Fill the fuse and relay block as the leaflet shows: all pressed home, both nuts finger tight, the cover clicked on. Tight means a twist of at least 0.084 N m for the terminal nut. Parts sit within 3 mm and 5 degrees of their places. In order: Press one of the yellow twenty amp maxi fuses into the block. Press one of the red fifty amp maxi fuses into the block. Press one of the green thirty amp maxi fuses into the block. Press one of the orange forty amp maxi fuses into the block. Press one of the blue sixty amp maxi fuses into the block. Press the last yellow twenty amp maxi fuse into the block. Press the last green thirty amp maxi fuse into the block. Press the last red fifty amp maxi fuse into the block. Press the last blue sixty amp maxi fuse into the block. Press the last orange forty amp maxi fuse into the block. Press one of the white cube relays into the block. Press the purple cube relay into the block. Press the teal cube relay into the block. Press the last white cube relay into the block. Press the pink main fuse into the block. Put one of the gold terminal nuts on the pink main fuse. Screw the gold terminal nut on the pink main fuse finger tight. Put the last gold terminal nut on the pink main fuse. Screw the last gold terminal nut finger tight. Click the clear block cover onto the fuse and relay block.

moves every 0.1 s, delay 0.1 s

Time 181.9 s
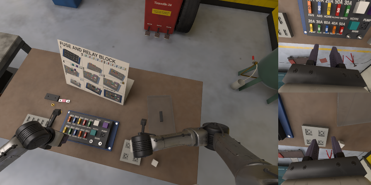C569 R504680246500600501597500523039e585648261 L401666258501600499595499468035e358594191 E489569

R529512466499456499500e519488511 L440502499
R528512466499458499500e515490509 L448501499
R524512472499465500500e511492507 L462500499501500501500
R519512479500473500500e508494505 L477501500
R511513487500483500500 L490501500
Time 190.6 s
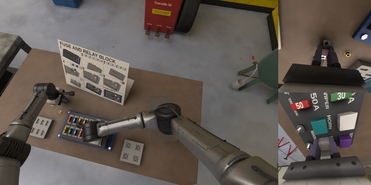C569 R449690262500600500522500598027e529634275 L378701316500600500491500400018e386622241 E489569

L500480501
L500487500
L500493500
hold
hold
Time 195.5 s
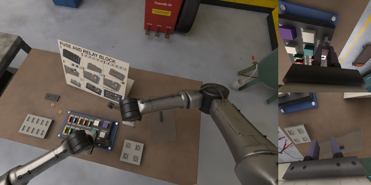C569 R490667281500600500522500598035e571624293 L440685253500600500478500402018e374625205 E489569

L500508501
L500507500501500500500
L500505499
hold
hold
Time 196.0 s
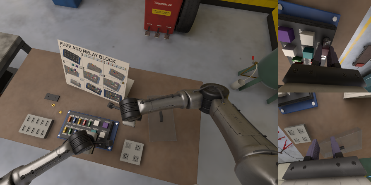C569 R490667281500600500522500598035e571624293 L440689253499600501478500402018e375626205 E489569

hold
L500502500
L500505500
L500507500
L500506500
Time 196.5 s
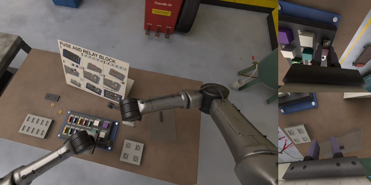C569 R490667281500600500522500598035e571624293 L440690253500600501478501402018e376626205 E489569

hold
hold
L500500500
hold
hold
L500500500500500500514
L500500500500500500509
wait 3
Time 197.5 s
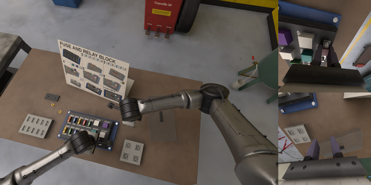C569 R490667281500600500522500598035e571624293 L440691253500600501478500402019e376627205 E489569

hold
L500496500
L500488500
L494482504500496500500
L484479511500488500500
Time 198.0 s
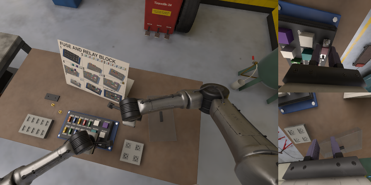C569 R490667281500600500522500598035e571624293 L440689253500600501478500402027e375626205 E489569

L470483521500476500500
L456491531500465500500
L446498537500458500500
L443500540500455500500
L443500540500455500500
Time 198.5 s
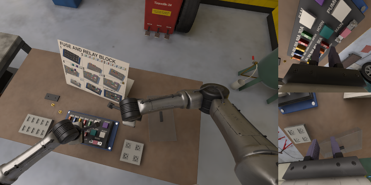C569 R490667281500600500522500598035e571624293 L419682267500600500533500406027e370618204 E489569

L443500540500455500500
L442500540500454500500
L442500540500454501500
L445502539500455501500
L449506536500457501500
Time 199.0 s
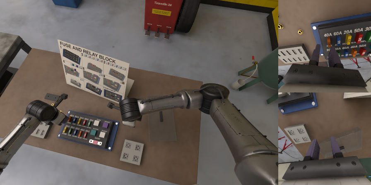C569 R490667281500600500522500598035e571624293 L389682287500600499592500461027e371619211 E489569

L461517527500464501500
L477530516501475501500
L491535506501487501500
L498529501500495501500
L500518501
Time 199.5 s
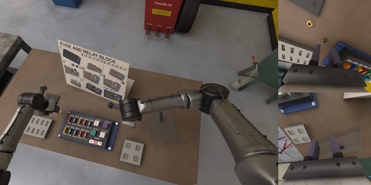C569 R490667281500600500522500598035e571624293 L375693297500600499600500507027e377625219 E489569

L500508501
hold
hold
hold
hold
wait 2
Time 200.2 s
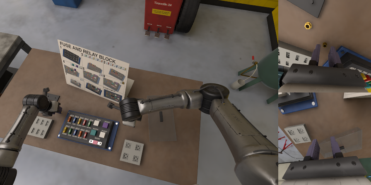C569 R490667281500600500522500598035e571624293 L375697297500600499600500508027e379626220 E489569

L500506500501496499500
L501512500501493499500
L501516500
L500515500500498500500
L500510501
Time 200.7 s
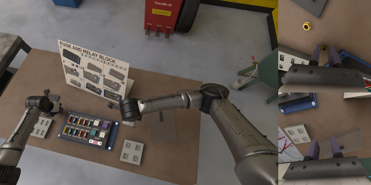C569 R490667281500600500522500598035e571624293 L375703298501600500599499515027e382629221 E489569

hold
L500500500
L500499500500500500473
hold
L500500500
hold
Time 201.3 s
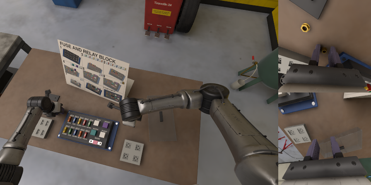C569 R490667281500600500522500598035e571624293 L375704298501600500599499515020e382629221 E489569

hold
hold
hold
hold
L500493500
L500485500500499500500
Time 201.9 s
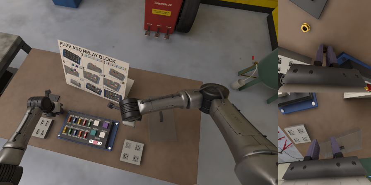C569 R490667281500600500522500598035e571624293 L376703298501600500599499515012e382629221 E489569

L501472499500497500500
L506463496500495500500
L518461487500489500500
L533467478500484500500
L545479470500482500500e492499473
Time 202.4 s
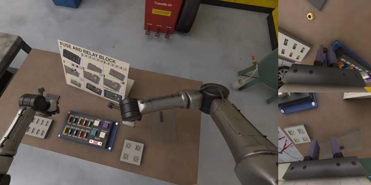C569 R490667281500600500522500598035e571624293 L382686293500600501596500529012e376625212 E489569

L552490466499482499500
L555495465499482499500
L556495465500482499500
L556496464500482499500
L555496463500482499500
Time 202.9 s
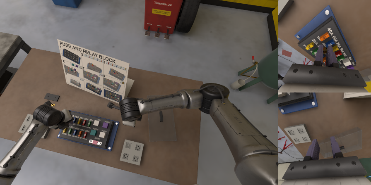C569 R490667281500600500522500598035e571624293 L410681275500600501581500558012e377629200 E489569

L555496464500482500500
L555496465499482500500
L553496466499483499500
L550496467500484499500
L541500473500486500500
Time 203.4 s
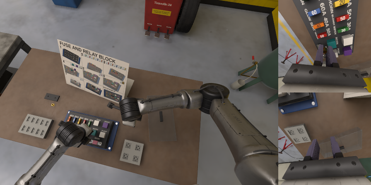C569 R490667281500600500522500598035e571624293 L437679257500600501560499580012e389640191 E489569

L532505480500490500500
L518510489500494500500
L507512495
L501509499
hold
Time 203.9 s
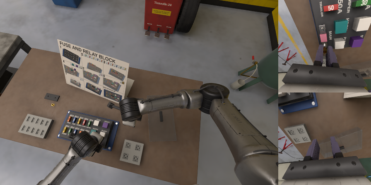C569 R490667281500600500522500598035e571624293 L446683251500600501551500586012e396644187 E489569

hold
hold
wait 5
L500503500499500500500
L500506500
L500507500
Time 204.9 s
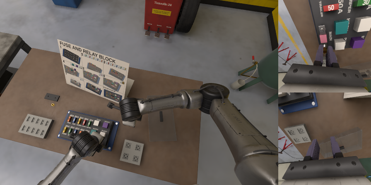C569 R490667281500600500522500598035e571624293 L446684251500600500551500586012e396645187 E489569

L500506499
L500504500
hold
hold
hold
L500502500
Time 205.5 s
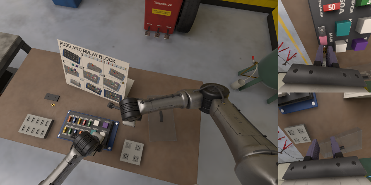C569 R490667281500600500522500598035e571624293 L446686251500600500551500586012e397645186 E489569

L500504500500504500500
L501503500500524500500
L501501500500546500500
L501501500500558500500
L501501499500560500500e474480526
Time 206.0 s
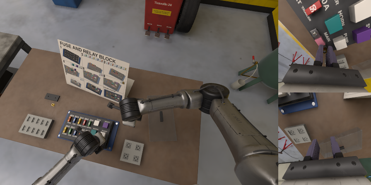C569 R490667281500600500522500598035e571624293 L446687251500600500588500547012e390640193 E489569

L500501499500560500500
L500501499500561500500
L500501499500561500500
L500501499499561500500
L500501499500560501500
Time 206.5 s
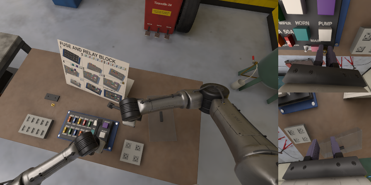C569 R490667281500600500522500598035e571624293 L447687251500600500582500443012e380631205 E489569

L500501499500560501500
L500501499500561500500
L500501500500561500500
L500501500500560501500
L500501500500560500500
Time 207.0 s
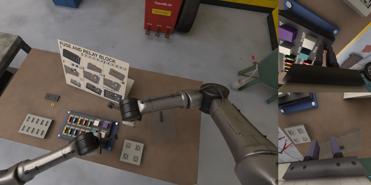C569 R490667281500600500522500598035e571624293 L447687251500600500488500401012e375624215 E489569

L500501500500561500500
L500501500500560500500
L500501500500560500500
L500501500501560500500e497484521
L500501500501561500500
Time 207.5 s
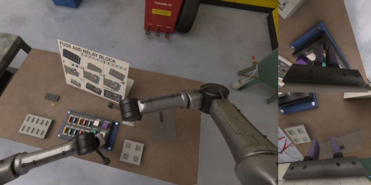C569 R490667281500600500522500598035e571624293 L446687251500600500411500455012e373618222 E489569

L501501500500561500500
L501501500500560500500
L501501500500560500500
L501501500500561500500
L501501500500557500500
